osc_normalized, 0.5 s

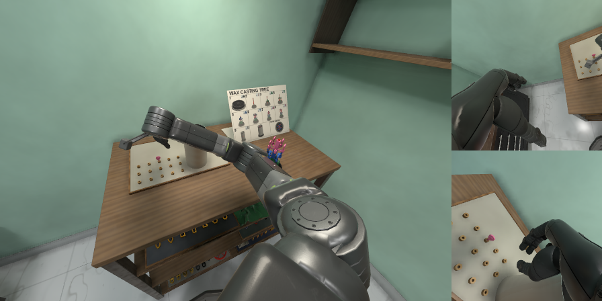R 579 -288 150, 12 -30 -95, 97 -17 17, 18, tips 15 31 124, 24 63 126, 6 64 125, -10 40 66, -22 40 59. L 367 50 510, 0 1 -100, -100 0 0, 96, tips 15 12 123, 21 -106 124, 4 -106 125, -13 -107 122, -28 -104 102. Head -49 37. Camera 96 -67 531, 48 -60 -64, -75 -66 6

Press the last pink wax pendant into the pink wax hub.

[0.376, 0.106, -0.397, -0.119, 0.287, -0.344, 0.63, 0.000, 0.000, 0.000, 0.000, 0.000, 0.000, 0.000, 0.000, 0.000, 0.000, 0.000, 0.000, 0.000, 0.000, 0.000, -0.001, -0.001, 0.000, 0.000, 0.000, 0.000, -1.00, 0.000, 0.000, 0.000, 0.000, 0.000, 0.000, 0.000, 0.000, 0.000, 0.000, 0.000, 0.000, 0.000, 0.000, 0.000, 0.000, 0.000]
